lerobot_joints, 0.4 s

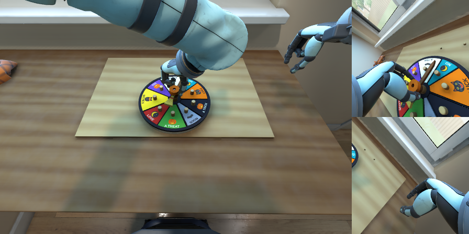R joints 137 95 -104 116 -117 73 -147, 579 -293 923, 0 1 -100, 100 0 0, 14, tips 13 21 105, 13 58 106, 5 37 62. L joints 149 24 -118 89 136 -99 165, 562 4 853, 0 0 -100, -58 -81 0, 20, tips 9 -16 105, 16 -60 105, 6 -37 60. Torso joints 83. Base. Head 0 35. Camera 269 -2 1155, 54 0 -84, 0 -100 0
{"right_j1.pos": 137.1, "right_j2.pos": 95.3, "right_j3.pos": -103.9, "right_j4.pos": 116.2, "right_j5.pos": -117.4, "right_j6.pos": 72.9, "right_j7.pos": -147.5, "right_grip.pos": 17, "right_thumb_x.pos": 12.9, "right_thumb_y.pos": 21.0, "right_thumb_z.pos": 104.7, "right_index_x.pos": 13.2, "right_index_y.pos": 57.6, "right_index_z.pos": 106.0, "right_middle_x.pos": 5.1, "right_middle_y.pos": 36.7, "right_middle_z.pos": 62.2, "left_j1.pos": 149.2, "left_j2.pos": 24.1, "left_j3.pos": -118.0, "left_j4.pos": 88.8, "left_j5.pos": 136.4, "left_j6.pos": -98.7, "left_j7.pos": 164.9, "left_grip.pos": 25, "left_thumb_x.pos": 9.1, "left_thumb_y.pos": -16.0, "left_thumb_z.pos": 105.0, "left_index_x.pos": 15.7, "left_index_y.pos": -60.3, "left_index_z.pos": 105.2, "left_middle_x.pos": 5.8, "left_middle_y.pos": -37.4, "left_middle_z.pos": 59.8, "t1.pos": 82.9, "forward.pos": 0.0, "left.pos": 0.0, "turn_left.pos": 0.0, "pan.pos": 0.1, "tilt.pos": 35.5}

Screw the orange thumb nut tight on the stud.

{"right_j1.pos": 137.1, "right_j2.pos": 95.3, "right_j3.pos": -103.9, "right_j4.pos": 116.2, "right_j5.pos": -117.4, "right_j6.pos": 72.8, "right_j7.pos": -147.5, "right_grip.pos": 17, "right_thumb_x.pos": 13.0, "right_thumb_y.pos": 20.8, "right_thumb_z.pos": 104.7, "right_index_x.pos": 13.2, "right_index_y.pos": 57.7, "right_index_z.pos": 105.9, "right_middle_x.pos": 4.7, "right_middle_y.pos": 37.0, "right_middle_z.pos": 61.5, "left_j1.pos": 149.2, "left_j2.pos": 24.1, "left_j3.pos": -118.0, "left_j4.pos": 88.8, "left_j5.pos": 136.4, "left_j6.pos": -98.7, "left_j7.pos": 164.9, "left_grip.pos": 0, "left_thumb_x.pos": 10.1, "left_thumb_y.pos": -30.8, "left_thumb_z.pos": 102.4, "left_index_x.pos": 14.0, "left_index_y.pos": -44.9, "left_index_z.pos": 102.7, "left_middle_x.pos": 5.8, "left_middle_y.pos": -37.4, "left_middle_z.pos": 59.1, "t1.pos": 82.9, "forward.pos": 0.0, "left.pos": 0.0, "turn_left.pos": 0.0, "pan.pos": 0.1, "tilt.pos": 35.5}
